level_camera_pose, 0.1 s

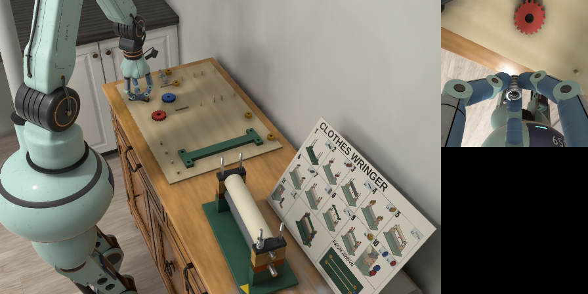R -266 932 1296, 0 100 1, 38 1 -92, 10, tips 0 -13 146, 11 6 146, -12 7 146. Base. Camera 1061, 0 67 74, 100 -1 0
R434733574500600501538501408010t500500500i500500500m500500500 B500500500

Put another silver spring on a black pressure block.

R440728560500600500538500408000t500510495i487493492m513493493
